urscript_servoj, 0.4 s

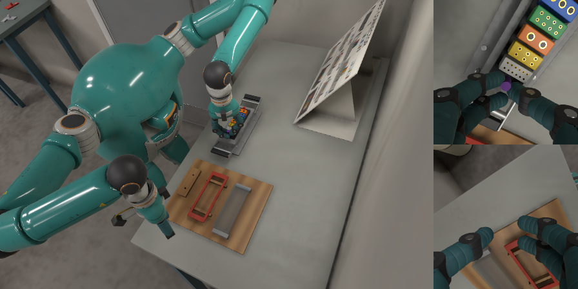R joints 108 88 -59 114 110 -102 -105, 431 -281 127, 0 0 -100, -94 34 0, 24, tips 0 -21 146, 12 20 146, -12 20 146. L joints 138 59 -94 124 -67 75 126, 370 70 64, 0 0 -100, 80 61 0, 0, tips 0 10 145, 12 -9 147, -12 -5 145. Torso joints 405. Base. Camera 785 -373 793, -45 42 -79, 80 58 -15
servoj([1.8853, 1.5399, -1.0255, 1.9974, 1.9226, -1.7841, -1.8263]) # right
rq_move(206) # right
set_thumb([0.000, -0.021, 0.146]) # right
set_index([0.012, 0.020, 0.146]) # right
set_middle([-0.012, 0.020, 0.146]) # right
servoj([2.4082, 1.0226, -1.6392, 2.1656, -1.1696, 1.3007, 2.2017]) # left
rq_move(255) # left
set_thumb([0.000, 0.010, 0.145]) # left
set_index([0.012, -0.009, 0.147]) # left
set_middle([-0.012, -0.005, 0.145]) # left
set_torso([0.405])
set_base([0.000, 0.000, 0.0000])

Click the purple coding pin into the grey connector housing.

servoj([1.8857, 1.5385, -1.0256, 1.9958, 1.9223, -1.7849, -1.8265]) # right
set_thumb([0.000, -0.021, 0.145]) # right
set_index([0.012, 0.019, 0.146]) # right
servoj([2.3856, 1.0257, -1.6381, 2.1438, -1.1501, 1.2999, 2.1690]) # left
rq_move(254) # left
set_thumb([0.000, 0.006, 0.143]) # left
set_index([0.012, -0.003, 0.144]) # left
